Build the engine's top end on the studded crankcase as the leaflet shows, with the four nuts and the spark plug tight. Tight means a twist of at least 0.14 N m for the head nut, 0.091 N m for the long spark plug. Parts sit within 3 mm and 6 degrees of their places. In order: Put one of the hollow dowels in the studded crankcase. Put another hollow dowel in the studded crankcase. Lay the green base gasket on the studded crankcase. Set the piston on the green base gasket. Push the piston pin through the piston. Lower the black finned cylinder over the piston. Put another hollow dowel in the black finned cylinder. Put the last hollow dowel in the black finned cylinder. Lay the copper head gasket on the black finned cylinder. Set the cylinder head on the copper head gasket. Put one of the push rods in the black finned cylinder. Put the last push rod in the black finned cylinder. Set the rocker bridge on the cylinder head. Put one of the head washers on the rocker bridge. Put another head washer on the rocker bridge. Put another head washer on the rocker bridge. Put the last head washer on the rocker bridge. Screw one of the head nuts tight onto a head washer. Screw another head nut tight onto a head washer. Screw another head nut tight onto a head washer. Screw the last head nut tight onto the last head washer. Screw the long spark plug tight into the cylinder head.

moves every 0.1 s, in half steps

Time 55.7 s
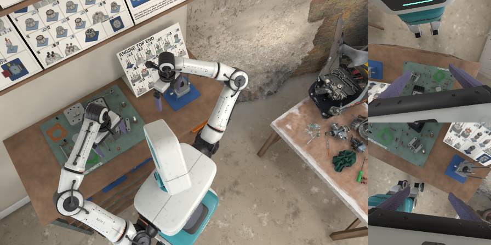C563 R489778417501600500557499582128e561736417 L433779361500600499442499419128e413734292

hold
R500494500 L500494500
R500482500e500482500 L500482500e500482500
R500472500e500470500 L500472500e498470500
R500474500e501470502 L500474500e498470500
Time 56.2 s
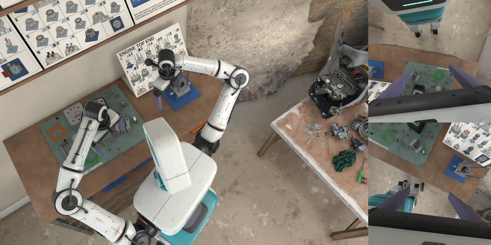C563 R489774417501600500556499583128e561732417 L433774361500600499441499419128e413731292

R500486500 L500486500
hold
hold
hold
hold
R502500500
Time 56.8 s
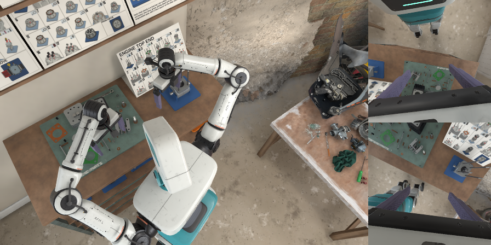C563 R489773417501600500556499583128e561730417 L433773361500600499442499419128e413729292

R505502503500502500500
R512506509502506499500e511502497
R519510515502510499500e518502492
R526512519502514499500e525506492
R533516523502516499500e531510491
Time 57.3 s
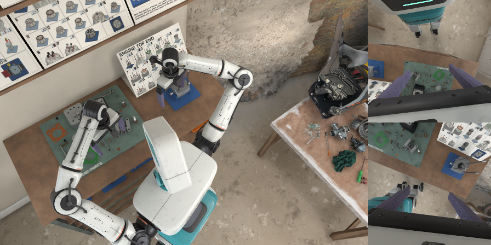C563 R494775421502600501563497577128e565731416 L433773361500600499442499419128e413729292

R541520525502518499500e535512490
R546524524501520496500e538514489
R549528525501522496500e540518489
R552534523500524498500e542524488
R555540520499524498500e544530488
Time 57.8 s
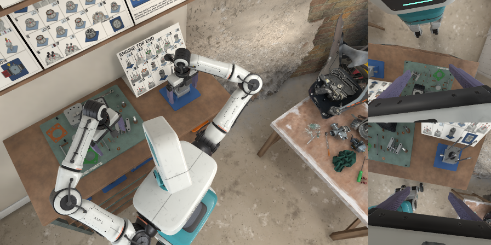C563 R507783427504600501578496563128e576737413 L433773361500600499442499419128e413729292

R554546516497522495500e542534490
R551550511497520495500e539536491
R549554504495520497500e539538491
R544556499493518496500e536542495
R536560495493514496500e530542497
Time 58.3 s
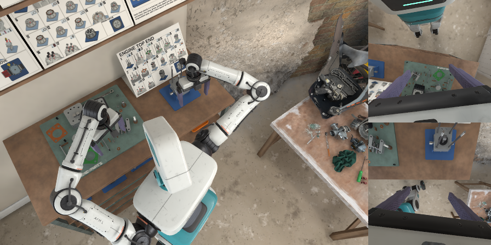C563 R521798429506600495588497548128e587748411 L433773361500600499442499419128e413729292

R530562489490512498500e525546500
R525560484490510498500e522548501
R517558480493508496500e515546506
R512554478493504496500e510544509
R506550477492502498500e508546510
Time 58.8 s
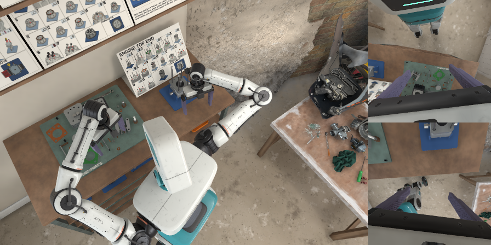C563 R526814424507599486591499541128e593760411 L433773361500600499442499419128e413729292

R503546478492500498500e503542511
R500540477e502534509
R498534477497498497500e499530510
R497528481497498497500e499526510
R498524483496498499500e499520506
